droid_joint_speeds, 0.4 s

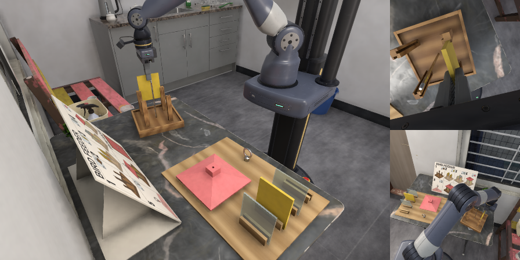R joints 42 48 68 0 64 -22, 459 -363 190, 0 0 -100, -34 -94 0, 5. Torso joints 528. Base. Camera 925 451 545, -54 -62 -57, -74 68 -4

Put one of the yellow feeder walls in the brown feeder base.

[0.00, 0.04, 0.01, 0.00, -0.05, 0.00, 1.00, 0.000, 0.000, 0.000, 0.000]
